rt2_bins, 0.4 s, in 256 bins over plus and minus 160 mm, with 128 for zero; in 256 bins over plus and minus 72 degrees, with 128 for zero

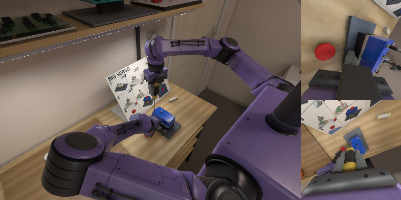R 479 22 1097, 0 0 -100, -21 -98 0, 30. L 418 46 889, 7 -63 -77, 8 -77 64, 0. Base. Camera 108 388 1523, 54 -49 -68, -67 -75 1

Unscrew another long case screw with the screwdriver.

0 127 128 128 128 128 215 200 128 128 128 128 128 128 254 128 128 128
